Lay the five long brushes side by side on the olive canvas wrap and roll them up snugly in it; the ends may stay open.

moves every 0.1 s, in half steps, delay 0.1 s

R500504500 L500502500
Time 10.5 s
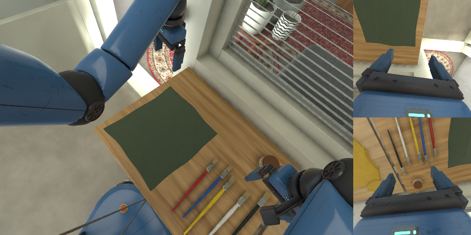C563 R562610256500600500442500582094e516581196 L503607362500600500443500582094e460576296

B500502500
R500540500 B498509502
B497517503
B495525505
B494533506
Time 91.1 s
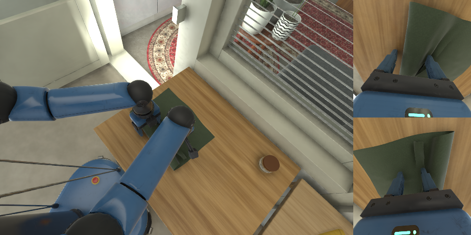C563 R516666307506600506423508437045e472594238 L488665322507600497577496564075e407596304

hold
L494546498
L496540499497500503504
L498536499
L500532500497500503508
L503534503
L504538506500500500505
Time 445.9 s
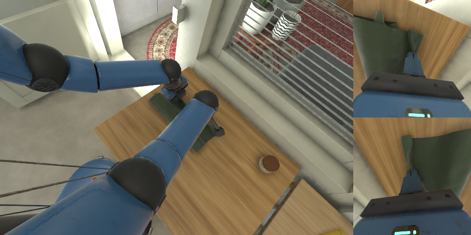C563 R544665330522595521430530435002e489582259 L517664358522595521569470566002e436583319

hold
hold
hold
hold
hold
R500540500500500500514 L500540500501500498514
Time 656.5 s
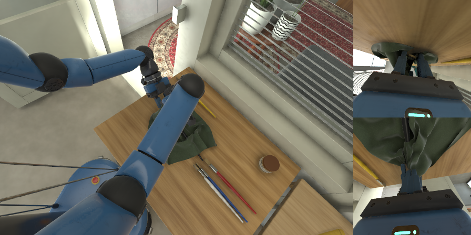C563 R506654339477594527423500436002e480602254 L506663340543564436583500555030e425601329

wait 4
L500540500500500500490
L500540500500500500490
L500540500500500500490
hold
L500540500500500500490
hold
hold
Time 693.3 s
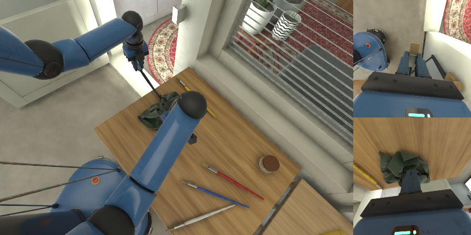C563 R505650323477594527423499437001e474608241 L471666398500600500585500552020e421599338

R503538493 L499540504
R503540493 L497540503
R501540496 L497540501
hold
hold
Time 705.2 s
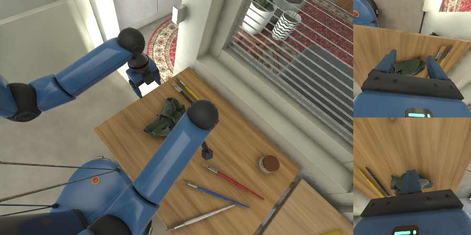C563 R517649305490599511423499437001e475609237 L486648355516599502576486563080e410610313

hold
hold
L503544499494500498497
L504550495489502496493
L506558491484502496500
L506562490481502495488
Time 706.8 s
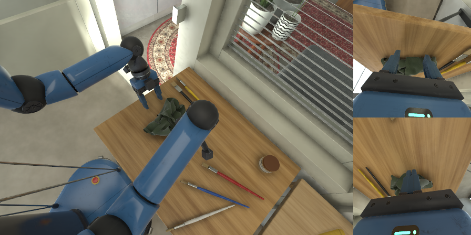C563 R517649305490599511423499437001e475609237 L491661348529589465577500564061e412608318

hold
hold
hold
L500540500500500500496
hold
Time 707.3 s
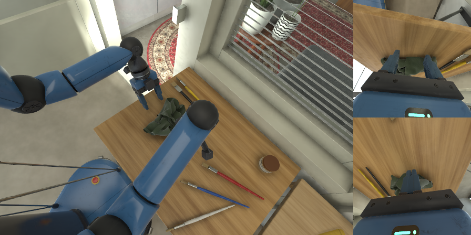C563 R517649305490599511423499437001e475609237 L491661348530588464577500564064e412609318

hold
L503538497506496507489
L506540491514492514483
L510540487521490519500
L512540485522488520492
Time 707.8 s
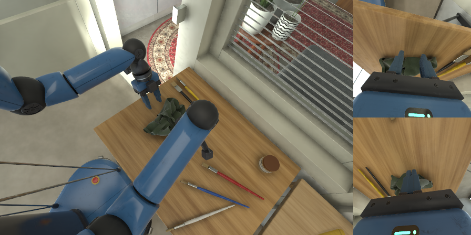C563 R517649305490599511423499437001e475609237 L492661346525592471574500567043e412609317

L512540485522486521500
L510542485522484521494
L510546487520486521500
L509548488516488519500
L509550488511488515500
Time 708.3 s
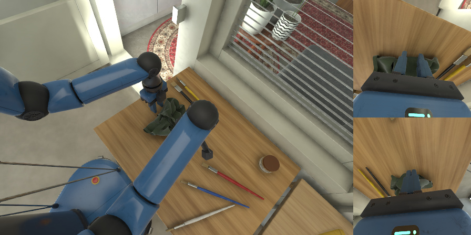C563 R517649305490599511423499437001e475609237 L495662342509599493565500576029e417608313

L506552490509490510497
L503552493506494507507
L502552494504496506500
L502552494
L503550497
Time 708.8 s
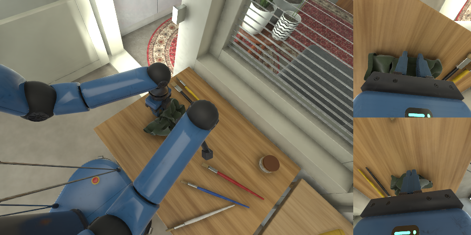C563 R517649305490599511423499437001e475609237 L497665340500600500559500580026e422607312

L501546498
hold
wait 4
L500540500
L500542500
L500544500
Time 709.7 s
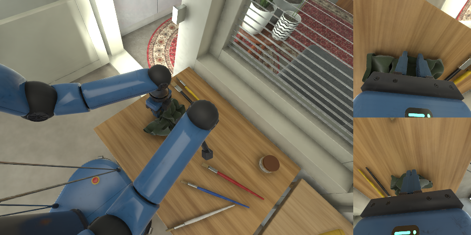C563 R517649305490599511423499437001e475609237 L497667340500600500560500580026e422606312

L500544500
L500544500
L500544500
L500544500500500500490
L500544500500500500490
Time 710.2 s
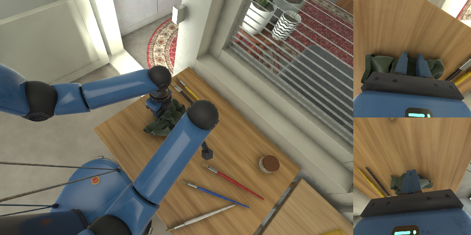C563 R517649305490599511423499437001e475609237 L497667340500600500560500580026e422606312

L498544499500500500490
hold
L500544500500500500492
L500544500500500500492
L498544499499500502492
hold
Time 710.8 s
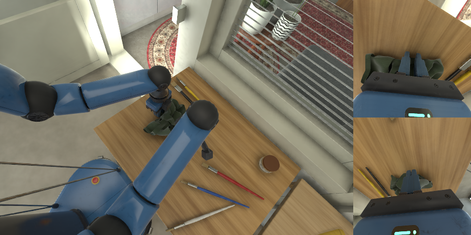C563 R517649305490599511423499437001e475609237 L497667340501600500560499580016e422606312

hold
L498544499500500500495
hold
hold
hold
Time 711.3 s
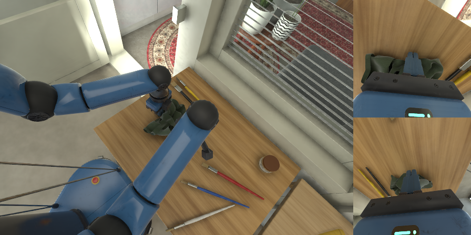C563 R517649305490599511423499437001e475609237 L497667340501600500560500580001e422606312

hold
L498536499501502503500
L497528501501506503500
L496518505500510500500
L494512509500512500500
L493510512500516500500
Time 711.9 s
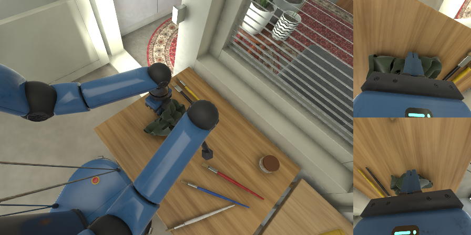C563 R517649305490599511423499437001e475609237 L497664340500600500564500577001e422607312

L494508515500522500500
L494508515500524500500
L494510515500524500500
L494514515500522500500
L496520511500518500500
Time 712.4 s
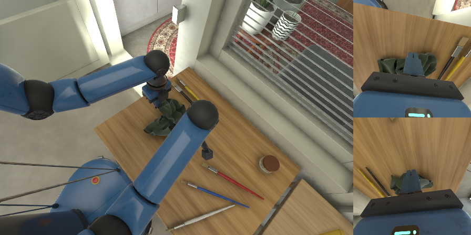C563 R517649305490599511423499437001e475609237 L495656344500600500578500562001e421607313

L498530506501510503500
L499536502
L500540500500502500500
L500540500
hold
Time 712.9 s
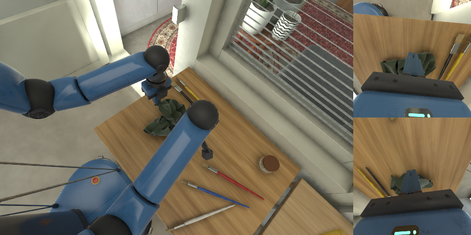C563 R517649305490599511423499437001e475609237 L494654346499600500583500556001e421606314

R497540501
R494548504
R489556506 L499540502500502500500
R487558510 L499540504500506500500
R489558513500500500523 L498538506500506500500
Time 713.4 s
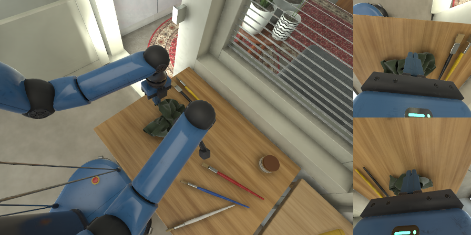C563 R516652306490599511423499437001e474609237 L494654346499600500583500556001e421606314

R492552510 L498538506500506500500
R496546505 L498538506500508500500
L496540505500508500500
L496540505500508500500
R504538500500502500500 L495540507500510500500
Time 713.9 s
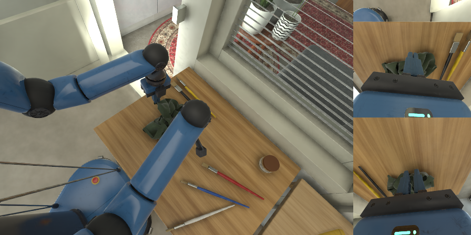C563 R514654308490599511423499437021e474609238 L494654347499600500587500550001e421606314

R510534502498506499500 L495538507500510500500
R515534506497508497500 L495538507500510500500
R518536509495510496500 L496538509500510500500
R521538517495514496500 L496538509500510500500
R524540527495518496500 L496538509500510500500
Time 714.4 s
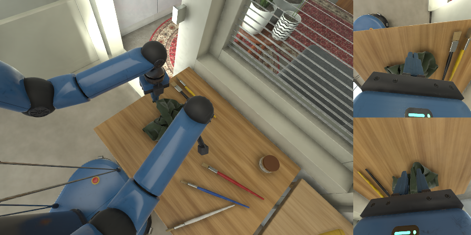C563 R518653310493599509418499442024e475608240 L492653350500600500591500541001e421606315

R522544537493520497500 L497538507500510500500
R520548542493520497500 L497538507500510500500
R517550543495520496500 L497538507500510500500
R515552543495518496500 L495538507500508500500
R509556542494516498500 L496538505500508500500
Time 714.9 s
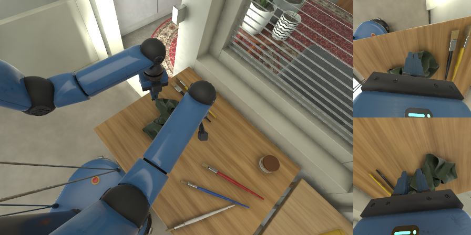C563 R524655320497600504409499459024e481603250 L492653352500600500595500533001e421606315

R504560538496514499500 L496538505500508500500
R502564533499512497500 L498538506500506500500
R500562528499508497500 L498540506500506500500
R498558521498504499500 L499540504500506500500
R499552514500504500500 L499538504
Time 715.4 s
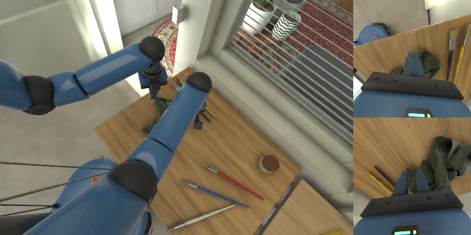C563 R525661330499600500405499469024e485597261 L491653353500600500596500526001e421606316

R497546507
hold
hold
L498540499500502500500
hold
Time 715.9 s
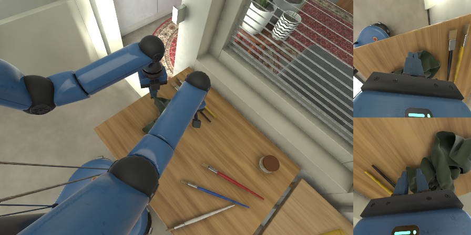C563 R524662331499600501404499470024e485596263 L491653354500600500597500526001e421606316

hold
R504548501500514500497
R507554505500528500500
R505554504500522500507
R502554501
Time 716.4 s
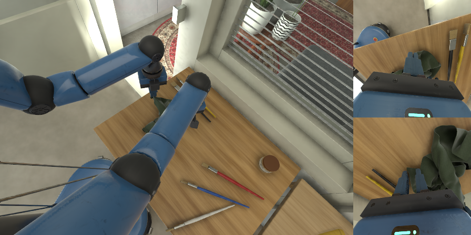C563 R525665332499600500402499482021e486595264 L490653354500600500597500525001e420606316

R500554500
R500550500
hold
R500540500
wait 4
R500542500
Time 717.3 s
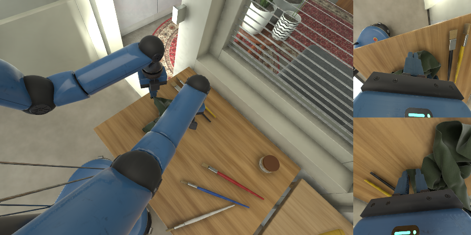C563 R525667332499600501401499484021e487594265 L491653354500600500597500525001e420606316

hold
R500544500
hold
R500544500
R500544500
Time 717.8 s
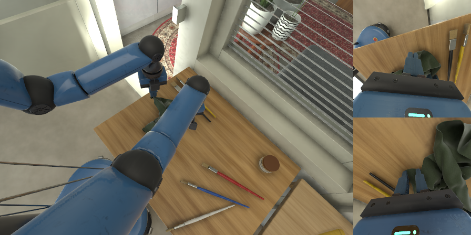C563 R525668332499600501401499484021e487593266 L491653354500600500597500525001e420606316

R498544499500500500490
R498546499500500500490
R500544500500500500490
hold
hold
R498544499500500500494
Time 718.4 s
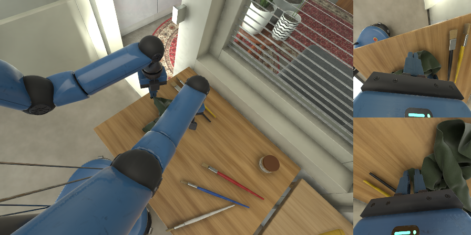C563 R525668332499600501401499484012e487593266 L490653353500600500597500525001e420606316

R498544499500500500494
R498544499500500500494
hold
hold
R499544497499500502495
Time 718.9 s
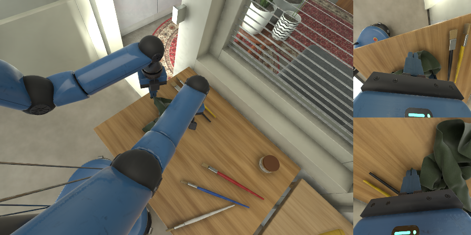C563 R525668332499600501401500484002e487593266 L490653353500600500597500525001e420606316

hold
R501546498500500500500
hold
R499544497
hold
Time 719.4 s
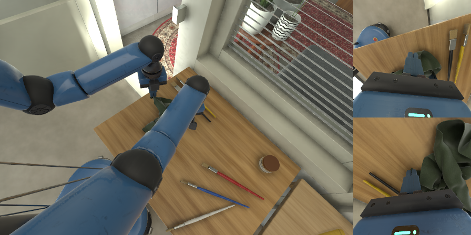C563 R525668332499600501401499484002e487593266 L490653353500600500597500525001e420606316

hold
hold
R499536497500496500500
R498526493500494500500
R501516492500490500500
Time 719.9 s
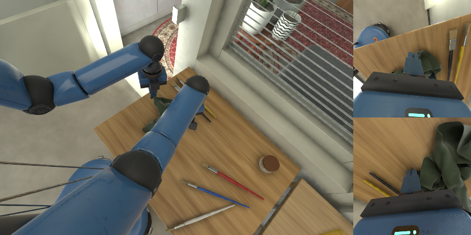C563 R525667332499600501402499482002e487594265 L490653354500600500597500525001e420606316

R503510493500488500500
R506506490498484499500
R510506485498480499500
R512506481500478500500
R508508480500476500500
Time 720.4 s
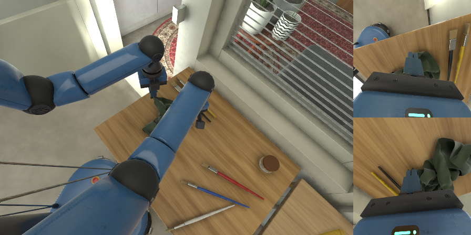C563 R527659328500600500405500468002e486596262 L490653354500600500597500525001e420606316

R505514481499478502500
R506520485500482500500
R504530491500490500500
hold
hold
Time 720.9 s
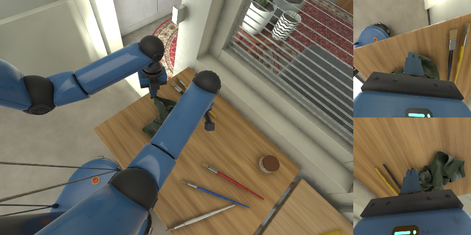C563 R528654324499600500411499454002e485599258 L491653354500600500597500525001e420606316

hold
R500534494501498498500 L501532498503504497500
R501526487502496494500 L501524498504506495500
R500520478503492493500 L500518496505510493500
R498516473506490491500 L500516494507512494500
R498512471506492490500 L498516493509514493500
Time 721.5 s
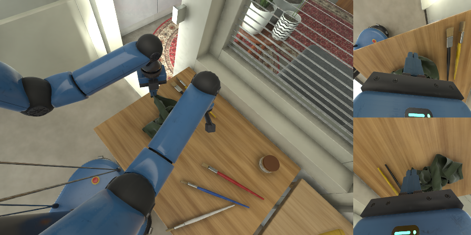C563 R529651322502600502413503451002e483601255 L491650353503600503598496520001e419607315

R499510470506490490500 L500514496510516491500
R499512470506490490500 L500512494508516490500
R497514469506490490500 L501512492509516493500
R496516471506490490500 L500514494509516493500
R496516471506490491500 L500516494509516493500
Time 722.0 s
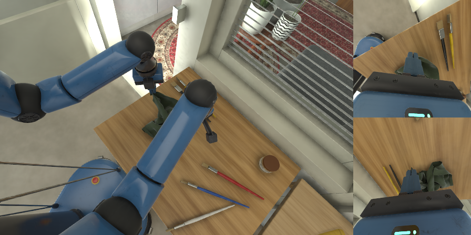C563 R528643314512599509419515444002e477607244 L491643351512599510599488505001e414609312

R496520471506492491500 L501518492509516493500
R496522473506494491500 L501520492509514495500
R495524479505494493500 L500526496506510496500
R497528486 L499528497506508496500
R498536493501498498500
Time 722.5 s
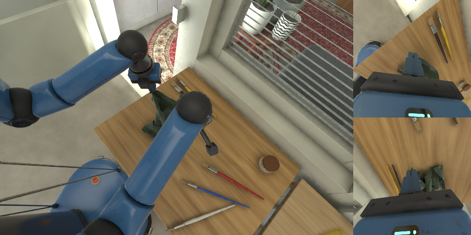C563 R527638306519597516425524439002e472610235 L491637349519597516598482491001e410610309

R499538497
hold
R500540500 L500540500
hold
R500536500 L500536500
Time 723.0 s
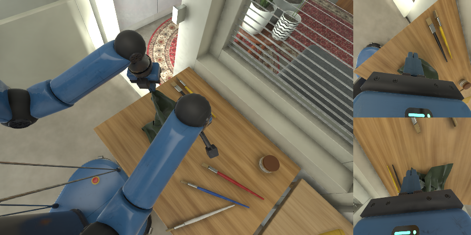C563 R527637305519597516425525438002e471610234 L490636349520596517598482489001e410610309

R500526500e500486500 L500526500e502486501
R500510500e499470497 L500512500e500470500
R500498500e500460500 L500498500e500460500
R500490500e502458501 L498490499e502458501
R500490500e502458501 L498490499e502458501
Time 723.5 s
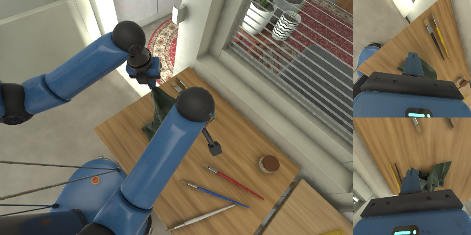C563 R527630305519597516425525438002e471605235 L491629349520596517598482489001e410605309

R500494500e500458500 L500494500e502458501
R500498500e498460499 L500498500e502458501
R500500500e499460497 L500500500e500460500
R498500499e499460497 L500500500e500460500
R498500499e499460497 L500498500e500460500
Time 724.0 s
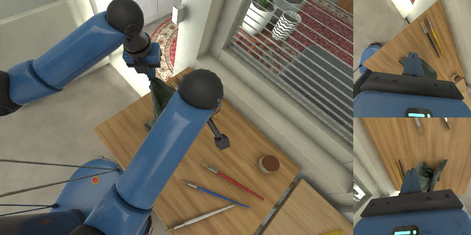C563 R527618305519597516425525438002e472593235 L490617349520596517598482489001e410594309

R500500500e500460500 L500498500e500460500
R500500500e500460500 L500500500e500460500
R500506500e499460497 L500506500e498460499
R500518500e498466495 L500518500e496464499
R500530500
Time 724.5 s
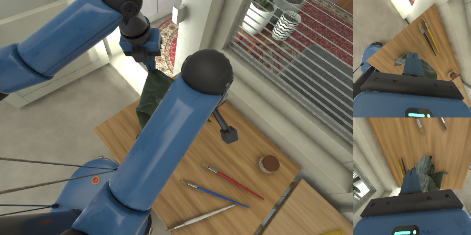C563 R527608305519597516425525438002e472582235 L491607349520596517598482489001e410582309

hold
hold
hold
hold
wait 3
R500538500503500499500 L500536500
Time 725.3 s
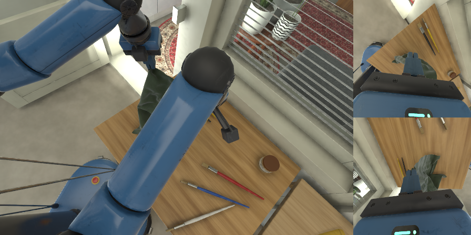C563 R527607305519597516425525438002e471580234 L491606349520596517598482489001e410580309

R500530500504500495500 L498528499503502497500
R499520497508500490500 L497518497506504491500
R496508494511500487500 L495510496510504487500
R495500491513500484500 L493502495514502486500
R495496490514500482500 L491496494515502484500
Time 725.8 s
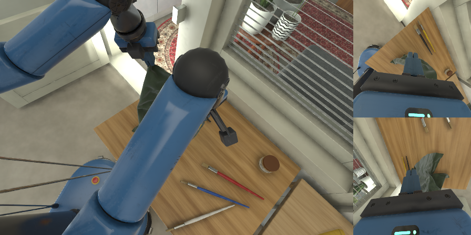C563 R527602305527594523428535441002e469581231 L490601349527594522596475486001e407581307

R498494488516500481500 L492492493516504481500
R498494488516498481500 L494492493518504481500
R496492488516500481500 L494492493518504481500
R494492489516500481500 L492492493518504481500
R492492488517500479500 L490492492518502481500
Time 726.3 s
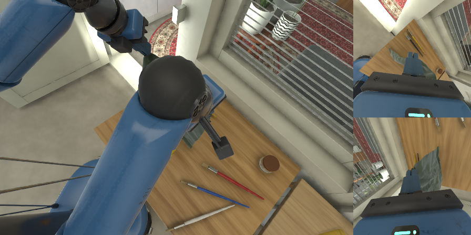C563 R526589302543583536436556447002e463582222 L488588347544583535590462478001e397582303

R490496487516500481500 L488494491517502483500
R490500487515500482500 L488498493517502483500
R492504488513500484500 L490504494515502484500
R494508489511500487500 L492508493511502487500
R494514493508500490500 L494514493510502491500
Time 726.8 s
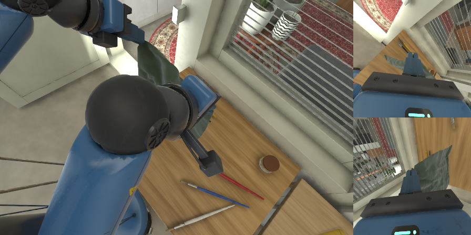C563 R523578298556569546447572456002e457583212 L484577345556569546583453470001e387583299

R495520496506500491500 L496522494507502492500
R496530499504500495500 L499530497
hold
hold
L500540500
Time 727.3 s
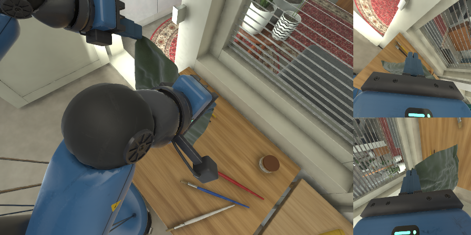C563 R522575297559564549450576459002e455582208 L484574344560564548580451467001e383582298

hold
hold
hold
hold
hold
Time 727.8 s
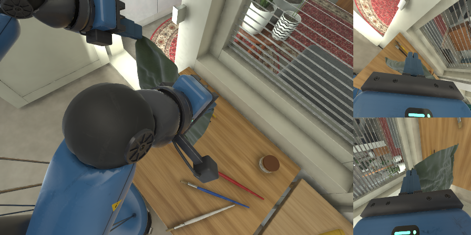C563 R522575297559565549450576459002e455582208 L484574344559565548580451467001e383582298

hold
hold
hold
hold
hold
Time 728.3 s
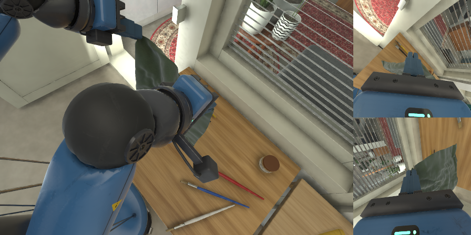C563 R522575297559565549450576459002e455582208 L484574344559565548580451467001e383582298

hold
hold
hold
hold
hold
